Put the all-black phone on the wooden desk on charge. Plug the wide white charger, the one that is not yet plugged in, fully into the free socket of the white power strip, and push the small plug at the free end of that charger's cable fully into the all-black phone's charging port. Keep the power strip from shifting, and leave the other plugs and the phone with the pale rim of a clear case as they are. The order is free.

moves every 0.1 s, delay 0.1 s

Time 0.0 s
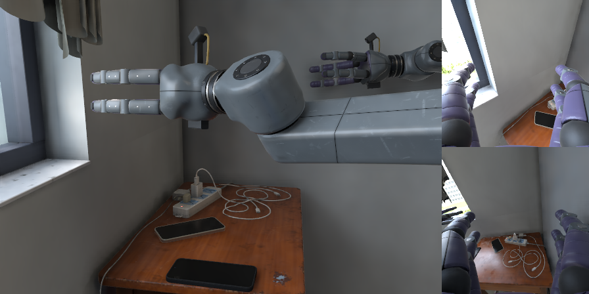C512 R571506515400507507508520598151t522413676i522587676m478587676r478413676e740502476 L470514416433507574574509566151t522588676i522412676m478412676r478588676e602500307

hold
R500502500 L500502500
R500508500e500508500 L500508500e500508500
R500516500e500517500 L500516500e500517500
R500522500e500521500 L500522500e500522501
R500524500e500519501 L500524500e501522502
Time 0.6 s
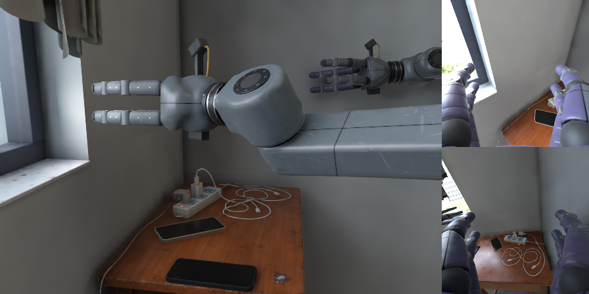C512 R572514515400507507508520598151t522413676i522587676m478587676r478413676e740508476 L470522416433507574574509566151t522588676i522412676m478412676r478588676e602507307

R500524500e500519501 L500524500e501521502
R500521500e500519501 L500520500e500520500
R500519500e500520500 L500519500e500520500
R500519500e500520500 L500519500e500520500
R500519500e500520500 L500519500e500519499
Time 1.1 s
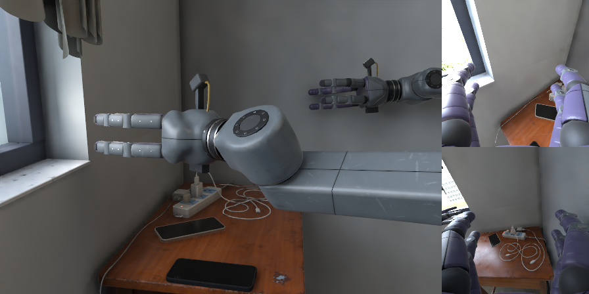C512 R571525515400507507508520598151t522413676i522587676m478587676r478413676e740519477 L470532416433507574574509566151t522588676i522412676m478412676r478588676e603518308

R500518500e500520499 L500519500e499519499
R500514500e500521498 L500515500e499517498
R500507500e500516498 L500507500e498511497
hold
hold
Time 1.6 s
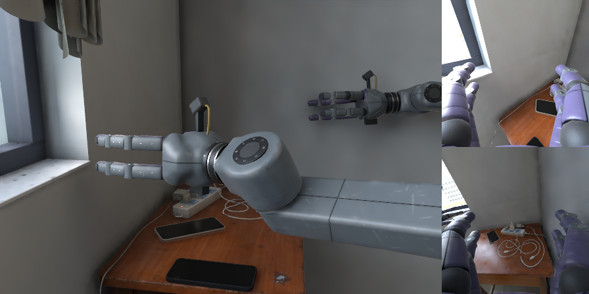C512 R571531515400507507508520598151t522413676i522587676m478587676r478413676e740527476 L470538416433507574574509566151t522588676i522412676m478412676r478588676e602525307

hold
hold
R501502500t500502500i500499500m500499500r500501500 L502503500499499499500t500498500i500502500m500502500r500498500
R502504500t500510500i500490500m500490500r500510500 L505506499499497497500t500490500i500510500m500510500r500490500
R504506500499500499500t500512500i500488500m500488500r500512500 L509510498498495494500t500488500i500512500m500512500r500488500
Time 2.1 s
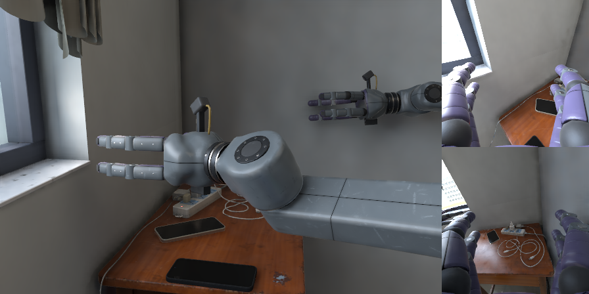C512 R572532515400507507508520598143t522419676i522581677m478581677r478419677e741526476 L471540416431510572573507568143t522581676i522419676m478419676r478581676e603525307

R505508500t500510500i500489500m500489500r500511500 L511514498496494492500t500490500i500511500m500511500r500489500
R505511500499501499500t500507499i500490499m500490499r500510499 L514518499495492490500t500493500i500511500m500511500r500489500
R506513500499501498500t500505500i500489500m500489500r500511500 L516521498495490488500t500495500i500511500m500511500r500489500
R507512500498501498500t500505500i500489500m500489500r500511500 L516521498495490488500t500495500i500511500m500511500r500489500
R507511500498501498500t500506500i500488500m500488500r500512500 L516521498494490488500t500494500i500504500m500504500r500496500
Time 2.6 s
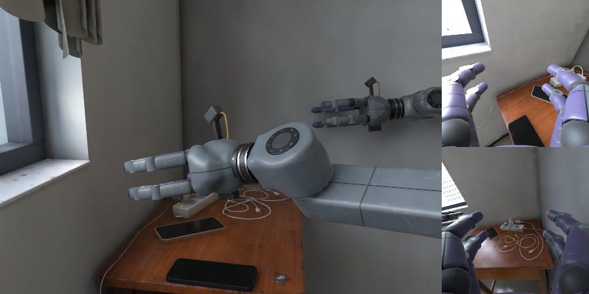C512 R575537515401510508510522597117t522430676i522565676m478565676r478435676e743525475 L478550414425529560562501578117t522570676i522435676m478435676r478565676e608522305

R506512499499501498500t500508500i500489500m500489500r500511500 L516521498494490488500t500492500i500504500m500504500r500496500e496495495
R506512499499501498500t500508500i500489500m500489500r500511500 L516521498494490488500t500492500i500504500m500504500r500496500e499501500
R507512499t500509500i500488500m500488500r500512500 L515521498494490487500t500501500i500505500m500505500r500495500e505509509
R507512500499500498500t500509500i500488500m500488500r500512500 L516521499494490487500t500493501i500518500m500518500r500482500e503511511
R507512500498501498500t500509500i500488500m500488500r500512500 L516521499494491488500t500498500i500501500m500501500r500499500e498510508
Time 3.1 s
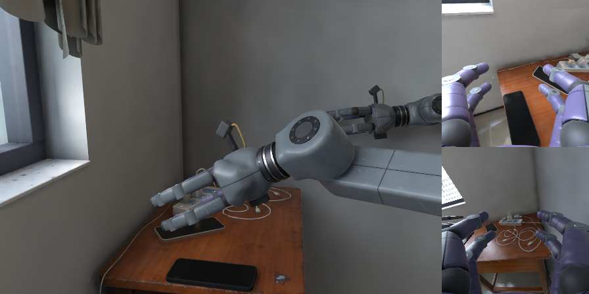C512 R579544514401514509512524596086t522443676i522548676m478548676r478452676e746523474 L487563413425552540546498589101t522563677i522443676m478443676r478557676e610524308

R507512499498501498500t500509500i500488500m500488500r500512500 L515522498495490488500t500499500i500501500m500501500r500499500e495512509
R507511498t500509500i500488500m500488500r500512500 L515522498495490487500t500500499i500492500m500492500r500508500e494513511
R507510499499501498500t500512500i500488500m500488500r500512500 L515520498494490487500e494514514
R507511499t500512500i500488500m500488500r500512500 L513519499494491489500e494514514
R506509499499500499500t500512500i500494500m500494500r500506500 L511516499496493491500e495513512
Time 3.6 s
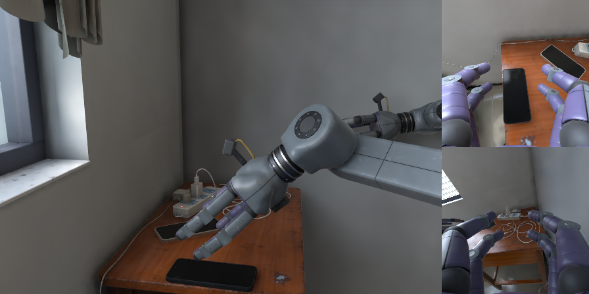C512 R583551514402517510514526595052t522459676i522530676m478530676r478470676e748523471 L496575411433571521529499596099t522559676i522441676m478441676r478559676e608531314

R503506500499500499500t500512500i500494500m500494500r500506500 L508512499497495493500e496510509
R502503499t500512500 L505507499498497495500e497506507
R501502499t500503499i500493498m500493498r500507498 L502503500499498497500e498503504
Rt500509497i500483495m500483495r500517495
Rt500503499i500497499m500497499r500503499 L500500500
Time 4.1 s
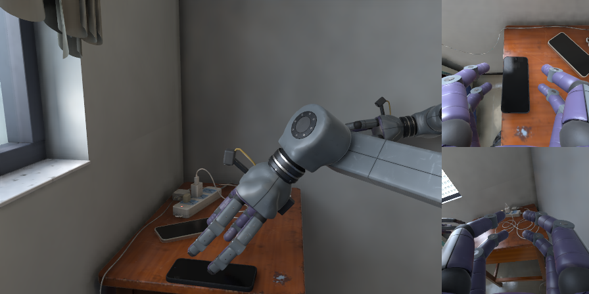C512 R584553514402518510514527595028t522473675i522520674m478520674r478480674e749522472 L499579410438577515523500597100t522559676i522441676m478441676r478559676e607534317

Rt500510498i500491497m500491497r500509497
Rt500499502i500509503m500509503r500491503
hold
L500500500t500494500i500503500m500503500r500497500
Ri500504501m500504501r500496501 L499503500t500493500i500504500m500504500r500496500
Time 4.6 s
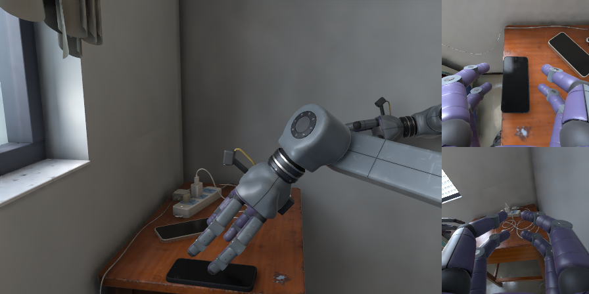C512 R584553514402518510514527595028t522476676i522523676m478523676r478477676e749522472 L499579410438577515523500597096t522556676i522442676m478442676r478558676e607534317

L499506501
L498510501t500498500i500504500m500504500r500496500
L498514501i500504500m500504500r500496500
L498516501e499502502
L498516501t500495500i500506500m500506500r500494500e498501501
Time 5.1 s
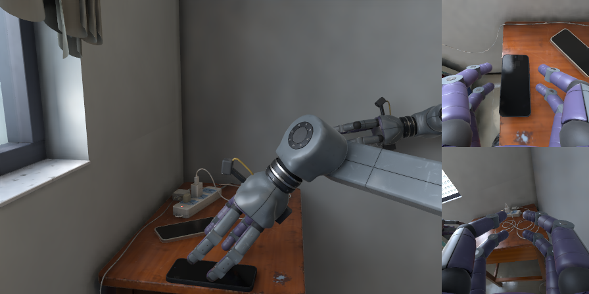C512 R584553514402518510514527595029t522475676i522524676m478524676r478476676e749522472 L498587411438577515523500597087t522553676i522447676m478447676r478553676e607535318

L498513500500500501500t500499500i500500499m500500499r500500499
L499509500t500501500
L500506500i500498500m500498500r500502500
L500503500
hold
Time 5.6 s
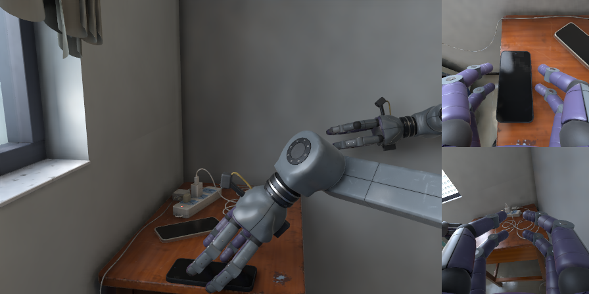C512 R584553514402518510514527595029t522475676i522524676m478524676r478476676e749522472 L497590411437576515523500597086t522553676i522447676m478447676r478552676e607535319

L500502499
hold
hold
Lt500495500i500505500m500505500r500495500
hold
Lt500495500i500505500m500505500
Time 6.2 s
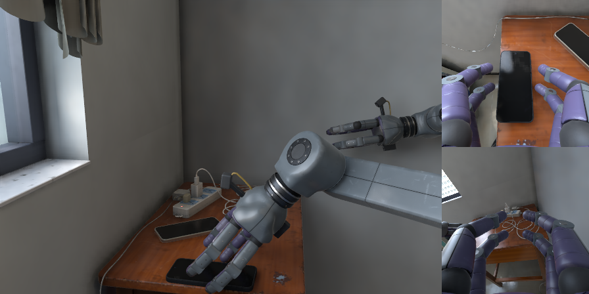C512 R584553514402518510514527595029t522475676i522524676m478524676r478476676e749522472 L497590411437576515523499597082t522550676i522449676m478449676r478552676e608535319

Lt500495500i500505500m500505500r500495500
Lt500495500i500505500m500505500r500495500
Lt500499500i500501500m500501500r500499500
Lt500495499i500508499m500509499r500490500
Lt500487497i500520496m500520496r500478497
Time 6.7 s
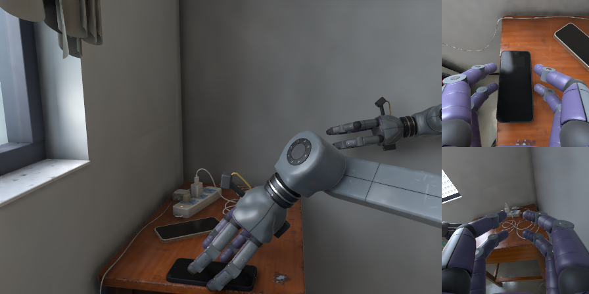C512 R584553514402518510514527595029t522475676i522524676m478524676r478476676e749522472 L497590411437576516523499597070t522544676i522455676m478454676r478550676e608535319

Lt500479496i500530493m500531493r500467494
Lt500504501i500495501m500499500r500495500
Lr500495500
Lr500494501
Lr500493501
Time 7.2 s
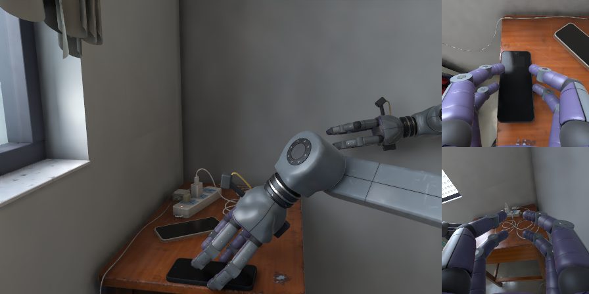C512 R584553514402518510514527595029t522475676i522524676m478524676r478476676e749522472 L497590411437576515523499597060t522541676i522462676m478455676r478547676e608535319

Lt500501500r500493500
L496502500m500502501r500492500
L491502502
L485502504m500504500r500492499
L479502506499499500500m500506500e481509508
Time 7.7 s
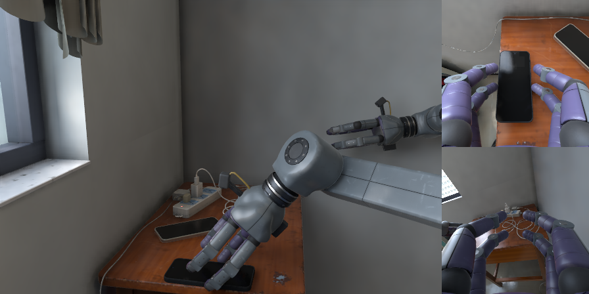C512 R584553514402518510514527595029t522475676i522524676m478524676r478476676e749522472 L495590412437576515523499597066t522543676i522458676m478453677r478544676e605537321

L474502508m500507499e476511511
L471502509m500508499r500494500e475511513
L470502509500499500500m500509499e475510514
L470502509m500509499e476509515
L470502509m500510499e476508515
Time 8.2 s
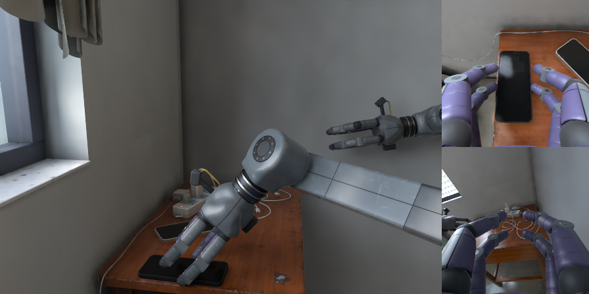C512 R584553514402518510514527595029t522475676i522524676m478524676r478476676e749522471 L481590417437577514522500598066t522543676i522457676m478453676r478544676e592542328

L471502509499499500500m500510499e476507515
L473502508m500511499e479506514
L476502507500499501500m500511499e482504512
L481502505m500512499
L485502503r500492500
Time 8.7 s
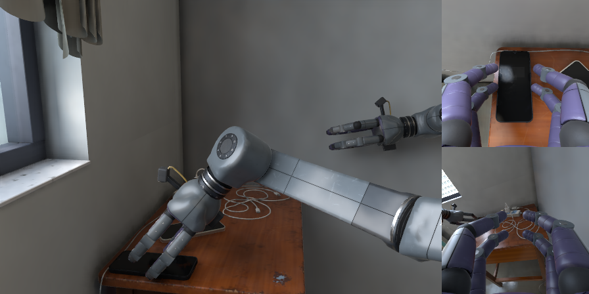C512 R584553514402518510514527595029t522475676i522524676m478524676r478476676e749522471 L466590421437576513520500598066t522543676i522457676m478454676r478544676e581545334

L488502502m500512499
L491502501r500491499
L493502501m500512498
L495502501m500512498r500490499
L497502500
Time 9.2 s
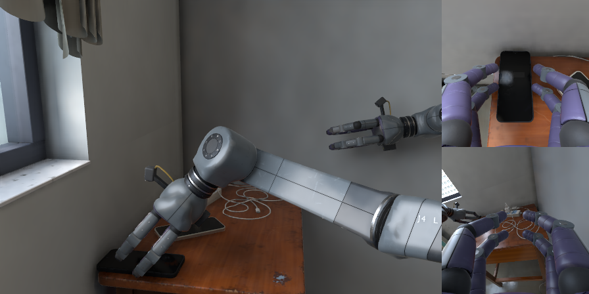C512 R584553514402518510514527595029t522475676i522524676m478524676r478476676e749522472 L462590422437576513520500598066t522543676i522457676m478456676r478545676e578545336

Lm500513498r500489499
hold
hold
Lr500488499
L498502500m500513498
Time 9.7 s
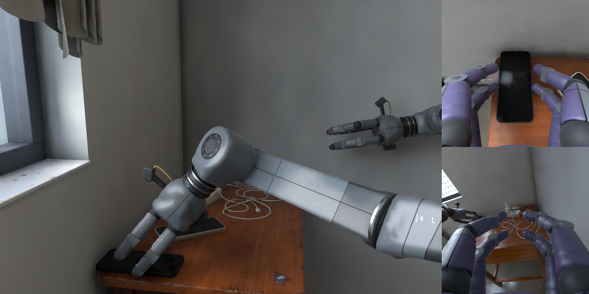C512 R584553514402518510514527595029t522475676i522524676m478524676r478476676e749522472 L462590422437576513521500598066t522543676i522457676m478456676r478545676e578545336

Lm500514498r500487498
hold
hold
Lr500486498
hold
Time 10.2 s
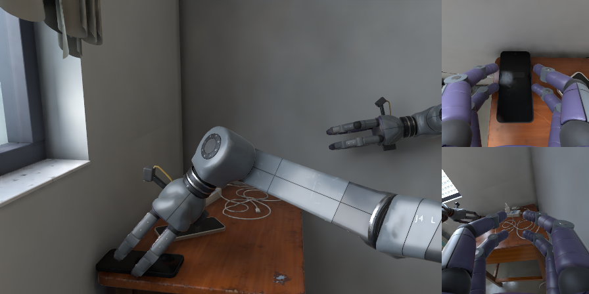C512 R584553514402518510514527595029t522475676i522524676m478524676r478476676e749522472 L462590422437576513520500598066t522543676i522457676m478456676r478545676e578545337

Lm500515498
Lt500504500i500496500m500511499r500489499
Lt500512500i500487500m500501500r500499500
Lt500520500i500479500m500490501r500510501
Lt500522500i500477500m500480501r500520501
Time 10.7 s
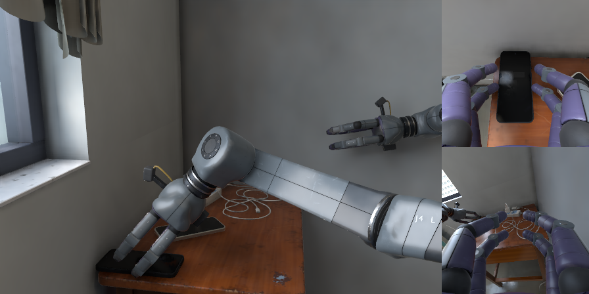C512 R584553514402518510514527595029t522475676i522524676m478524676r478476676e749522472 L462590422437576513520500598089t522555676i522446676m478454676r478546676e578545337

Lm500477500r500524501
Lm500479499r500523500
Lm500491499r500519498
Lr500513498
Lm500501500r500508498
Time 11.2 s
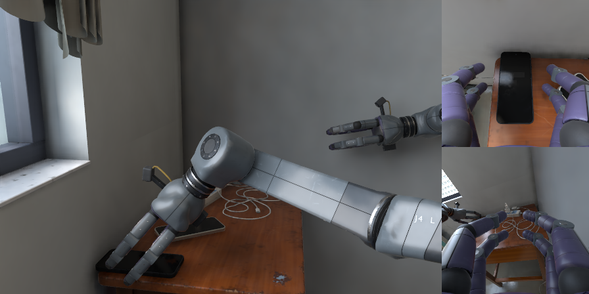C512 R584553514402518510514527595029t522475676i522524676m478524676r478476676e749522472 L461590422437576513520500598119t522569676i522431676m478429676r478575676e578546337

Lr500503499
Lr500500499
L500500500r500498500
L501498500r500496500
L505488499r500495501
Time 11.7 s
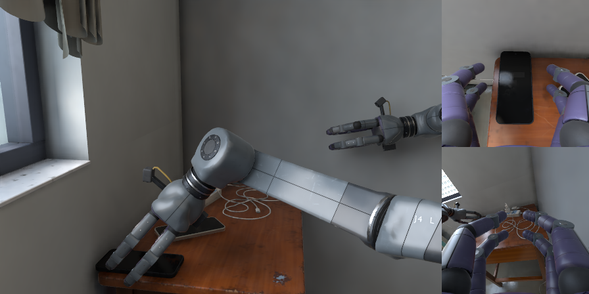C512 R584553514402518510514527595029t522475676i522524676m478524676r478476676e749522472 L461590422437576513520500598120t522570676i522431676m478430676r478577675e578546337

L509477498r500494501e501497494
L510474498e500497494
L508478498e500498496
L504488499r500498500
L501496500
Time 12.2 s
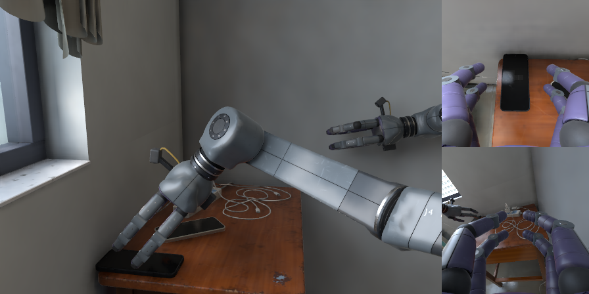C512 R584553514402518510514527595029t522475676i522524676m478524676r478476676e749522472 L466579421436576513520500598120t522570676i522431676m478430676r478571676e579544334

hold
hold
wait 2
Lt500502500i500497500m500498500r500502500
Lt500508501i500492501m500493500r500508501
Lt500512501i500486500m500487500r500514501
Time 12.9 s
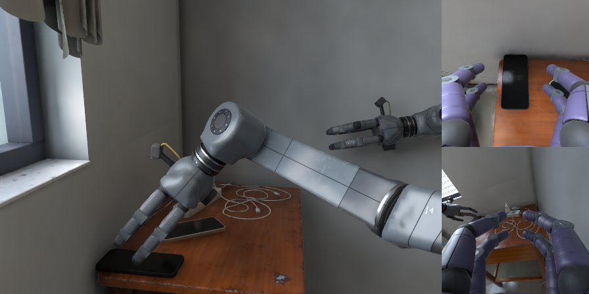C512 R584553514402518510514527595029t522475676i522524676m478524676r478476676e749522472 L466579421437576513520500598122t522571676i522429676m478429676r478571676e579545334

Lt500512500i500485499m500485499r500515500
Lt500507500i500490499
Lt500507500m500495500
Lt500504499
Lt500502499
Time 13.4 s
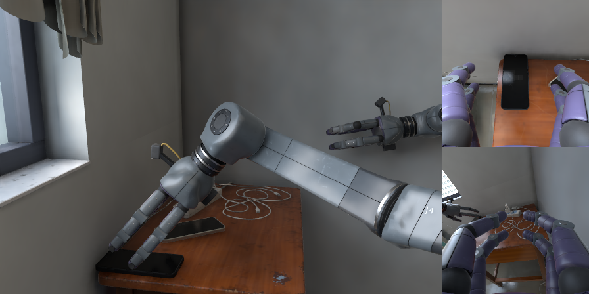C512 R584553514402518510514527595029t522475676i522524676m478524676r478476676e749522472 L466579421437576513520500598151t522588676i522412676m478412676r478588676e579545334

Lt500496499i500504500m500504500r500496500
L502499504499504499500t500487500i500513500m500512500r500488500
L506497508498509497500r500488500
L510495514497516495500t500490500i500512500m500511500r500489500
L514493520496524493500t500494500i500512500m500511500r500489500e477486484
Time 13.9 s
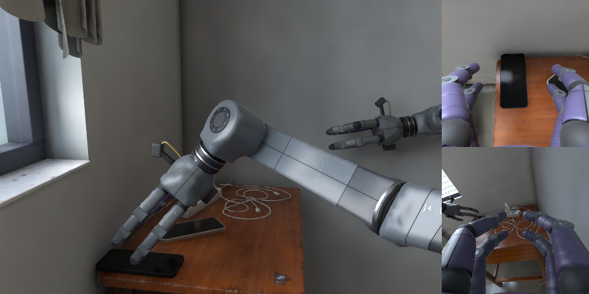C512 R584553514402518510514527595029t522475676i522524676m478524676r478476676e749522472 L468578424440578517530502595132t522575676i522425676m478424676r478575676e576543332

L518491526495531492500t500495500i500512500m500511500r500489500e467481483
L520489530494535491500t500495500i500512500m500511500r500489500e461479488
L522489533492537493500t500494500i500512500m500511500r500489500e457478494
L522489534491538496500t500492500i500512500m500511500r500488500e456477500
L523491535491538500500t500492500i500512500m500511500r500488500e457477505
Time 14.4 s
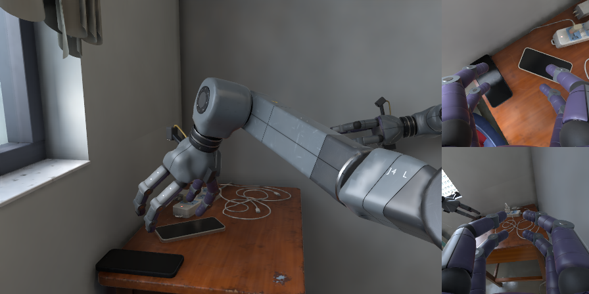C512 R584553514402518510514527595029t522475676i522524676m478524676r478476676e749522471 L479574440468588535580506559104t522566676i522442676m478440676r478559676e555531327

L523491535491538503500t500491500i500512497m500511500r500488500
L524493535490537505500t500491500i500512491m500512496r500488494
L524494535489536507500t500491500i500513485m500512491r500488488
L524496535488535509500t500491500i500512484m500512484r500487481
L523497534488534510500t500489494i500511488m500512483r500489485e480501535
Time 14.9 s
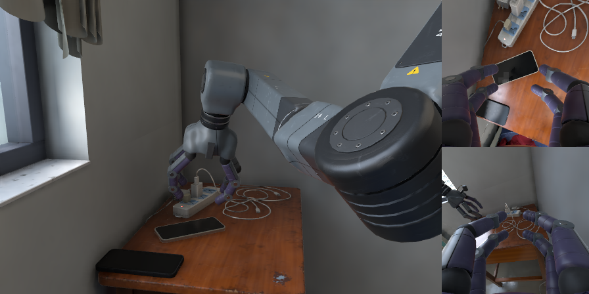C512 R584553514402518510515527595029t522475676i522524676m478524676r478476676e749522471 L495570462483593531596523483066t522551676i522465661m478461667r478537664e533520337

L523499534489534511500t500488489i500510495m500510489r500490492e490510539
L525500536490535511500t500488484i500509498m500510495r500490497
L525502535490535510500t500488486i500505500m500510499r500494500
L525504535491536509500t500490491i500505500m500505500r500495500
L524506536493537507500t500492496i500504500m500505500r500495500
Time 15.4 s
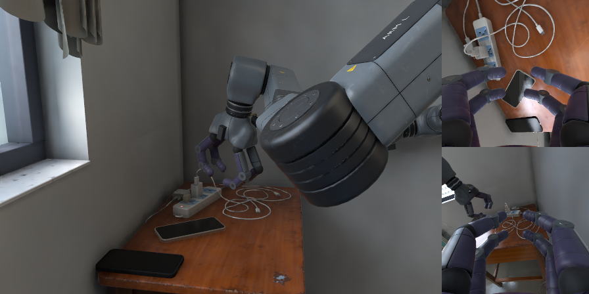C512 R584553514402518510515527595029t522475676i522524676m478524676r478476676e749522471 L507571479482595524563530428037t522532658i522476656m478476656r478525656e527523358

L525507536493538505500t500494499m500504500
L525509535493538504500t500495500m500503500
L524510535493537504500m500501500r500499500
L524511535493537503500t500496498i500504498m500504498r500496498
L524512535492538503500t500498499i500501500m500501500r500500501
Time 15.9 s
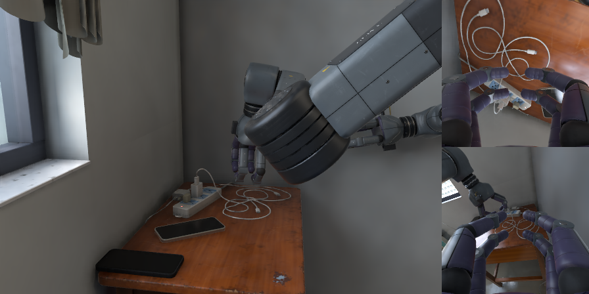C512 R584553514402518510515527595029t522475676i522524676m478524676r478476676e749522471 L521576498489597520495520402025t522524656i522480656m478479656r478520656e526523380

L524514535492538502500t500497499i500503499m500504499r500497499
L524515535492538501500t500498501i500498501m500499501r500502501
L524515535493538500500
L524515535493538500500
L521514532493534500500
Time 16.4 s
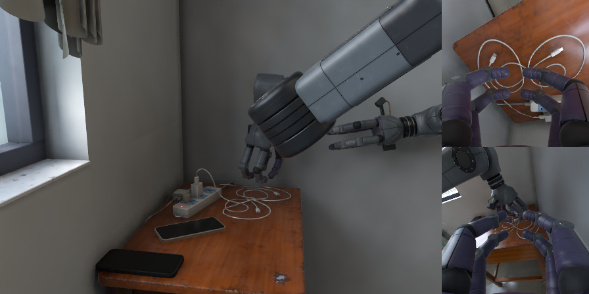C512 R584553514402518510515527595029t522475676i522524676m478524676r478476676e749522471 L535584518497600509429505430021t522520656i522480656m478481656r478520656e532519406

L519513527494529499500m500499500
L514510520496522499500
L509506513498514500500
L504502506499507500500
hold
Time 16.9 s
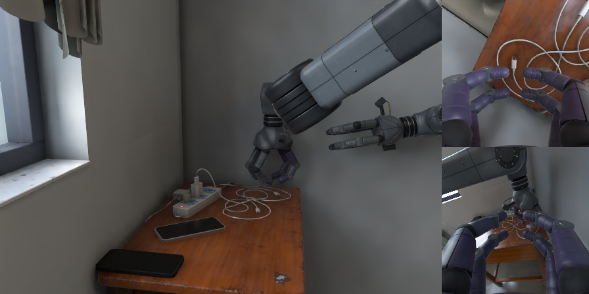C512 R584553514402518510514527595029t522475676i522524676m478524676r478476676e749522471 L543590529500600500406500466021t522520656i522480656m478480656r478520656e539515421

hold
hold
hold
L500502500501500501500t500499499i500501499m500501499r500499499
L500506500502500501500t500496498i500505497m500506497r500494497
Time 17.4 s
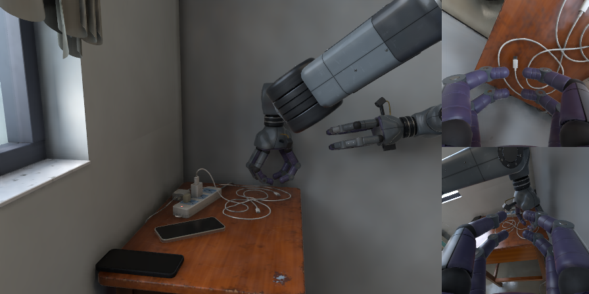C512 R584553514402518510514527595029t522475676i522524676m478524676r478476676e749522472 L543590529500600500406500467021t522520656i522480656m478480656r478520656e539515421

L500510499504500501500t500498499i500502499m500503499r500498499
L500513499505500502500t500496498i500506497m500506497r500494497
L500514499504499502500t500502501i500498502m500498502r500502502
L501511500503499501500t500499500i500502500m500503500r500497500
L501509500t500502501i500497502m500497502r500503502
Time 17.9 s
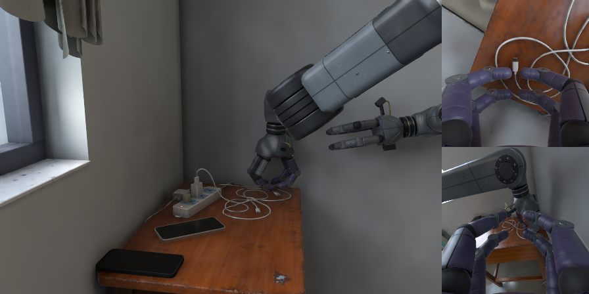C512 R584553514402518510514527595029t522475676i522524676m478524676r478476676e749522472 L543596529497600506406500466015t522517655i522484654m478484654r478516654e539519417

L500507500t500500501m500498501
L499504500501500500500
L500502500i500499501r500501501
Lt500501501
hold
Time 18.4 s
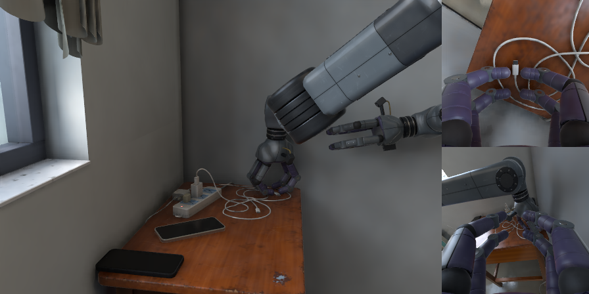C512 R584553514402518510514527595029t522475676i522524676m478524676r478476676e749522472 L543598529497600508406500466016t522518655i522482655m478482656r478518656e539519417

hold
Lt500496501i500504501m500505500r500495500
hold
Lt500496501i500504501m500505500r500495500
Lt500497501i500505501m500505500r500495500
Lt500497500m500505500r500495500
Lt500502500i500499500m500505500r500495500
